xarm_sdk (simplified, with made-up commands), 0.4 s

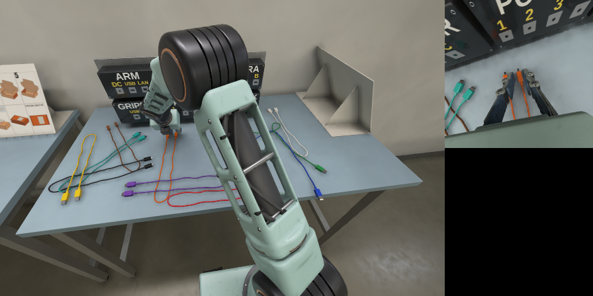R 653 248 33, 56 -4 -83, -6 -100 1, 24. Base. Head -8 45. Camera 1 124 558, 70 -10 -71, -14 -99 0
arm.set_servo_cartesian([652.6, 248.5, 33.4, 179.5, -34.2, -3.3])
arm.set_gripper_position(148)
base.move(0.0, 0.0, 0.0)
head.move(-7.9, 45.1)

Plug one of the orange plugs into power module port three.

arm.set_servo_cartesian([652.6, 248.2, 16.8, 179.7, -34.4, -3.3])
base.move(0.1, -0.1, 0.0)
head.move(-8.0, 45.2)
